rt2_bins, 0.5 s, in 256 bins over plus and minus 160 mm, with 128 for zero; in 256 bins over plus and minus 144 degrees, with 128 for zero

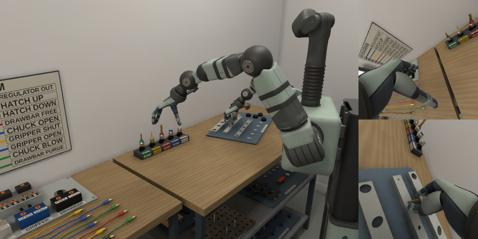R 439 -589 918, -1 0 -100, 97 25 -1, 11, tips 13 23 105, 13 55 105, 6 37 62, -8 34 56. L 570 72 1155, 0 0 -100, -100 0 0, 81, tips 13 10 103, 18 -89 104, 3 -89 105, -11 -90 102. Base. Camera 144 1107 1579, 32 -88 -35, -94 -33 -3

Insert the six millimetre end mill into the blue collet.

0 128 128 128 128 128 128 246 128 133 128 128 125 128 128 128 128 128 128 128 128 128 128 128 128 128 0 128 128 128 128 128 128 128 128 128 128 128 128 128 128 128
